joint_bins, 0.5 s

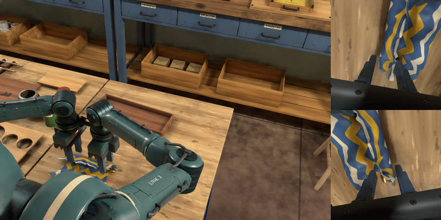R joints 67 19 -82 89 68 -89 -21, 452 -39 27, 0 0 -100, 100 0 0, 38. L joints 58 23 -71 94 61 -96 -26, 449 73 29, 0 0 -100, -100 0 0, 38. Torso joints 388. Base. Camera -148 -415 816, 74 23 -63, 33 -94 4

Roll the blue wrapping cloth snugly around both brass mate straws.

124 128 126 127 124 133 128 81 125 128 126 125 125 133 126 81 128 128 128 128
